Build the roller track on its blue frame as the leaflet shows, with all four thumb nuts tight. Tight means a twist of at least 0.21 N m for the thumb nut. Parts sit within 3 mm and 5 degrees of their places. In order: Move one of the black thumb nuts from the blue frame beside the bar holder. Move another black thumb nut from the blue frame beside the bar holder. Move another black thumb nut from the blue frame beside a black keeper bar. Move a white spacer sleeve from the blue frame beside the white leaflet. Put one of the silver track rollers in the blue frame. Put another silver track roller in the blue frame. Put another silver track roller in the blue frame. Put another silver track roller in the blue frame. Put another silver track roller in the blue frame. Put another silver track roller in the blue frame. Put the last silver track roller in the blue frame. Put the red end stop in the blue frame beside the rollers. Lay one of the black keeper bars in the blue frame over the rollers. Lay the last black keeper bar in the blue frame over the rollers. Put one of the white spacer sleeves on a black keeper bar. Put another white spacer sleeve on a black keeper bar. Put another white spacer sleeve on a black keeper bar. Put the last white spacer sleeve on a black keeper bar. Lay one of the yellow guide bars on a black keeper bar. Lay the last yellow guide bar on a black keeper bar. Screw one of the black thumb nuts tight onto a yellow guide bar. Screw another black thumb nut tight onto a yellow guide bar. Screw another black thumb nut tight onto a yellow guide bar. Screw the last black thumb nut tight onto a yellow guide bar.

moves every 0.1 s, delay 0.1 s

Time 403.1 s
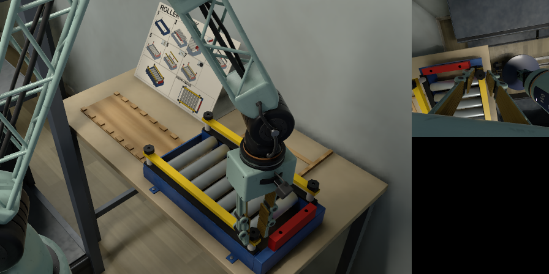C540 R528715418502600501410502457038e463531405

R500474500
R500466499
R500460499
R500459501
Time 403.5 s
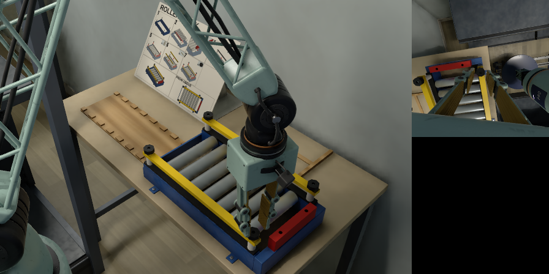C540 R528705418502600501410502457038e455527404

R499464501
R500471501
R500481500
R500489500
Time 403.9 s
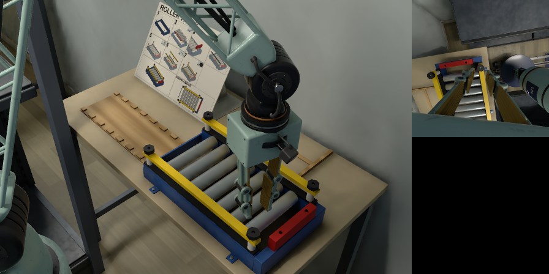C540 R528689418502600501410503457038e442522402

R500496500
hold
R500500500
hold
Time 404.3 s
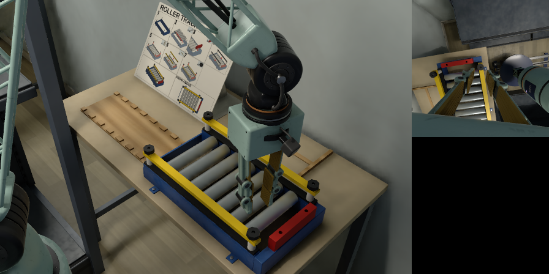C540 R528687418502600501410502457038e442522401

hold
hold
hold
hold
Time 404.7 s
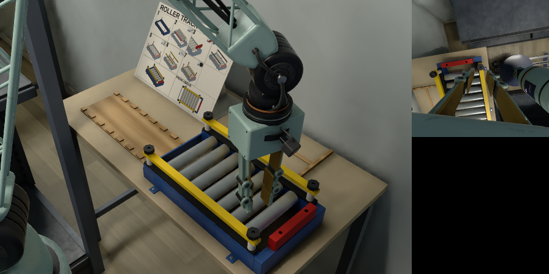C540 R528687418502600501410502457038e442522401

hold
hold
hold
hold
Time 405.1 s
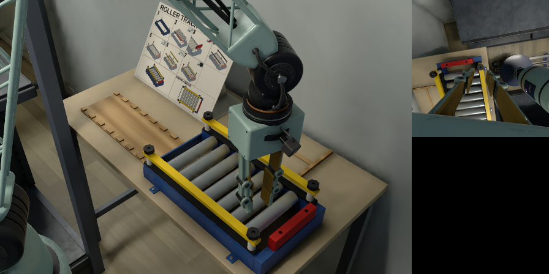C540 R528687418502600501410502457038e442522401

done
